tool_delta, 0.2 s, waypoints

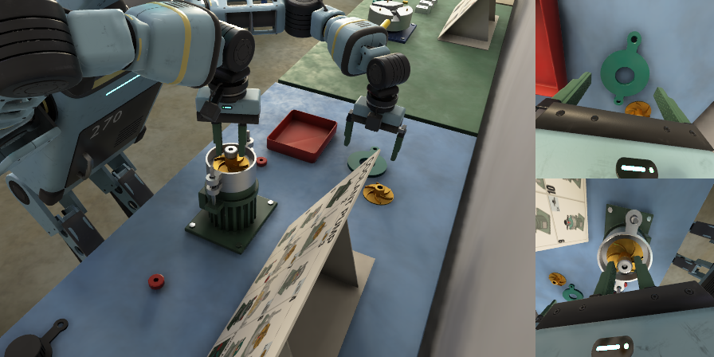R -57 516 698, 1 100 0, -100 1 6, 33. L 276 650 898, -1 100 1, 89 1 -46, 110. Base. Camera 707, 2 65 76, 100 -3 0

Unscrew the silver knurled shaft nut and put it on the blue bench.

R499500500500500499500 L500500500500499499500 B500500500
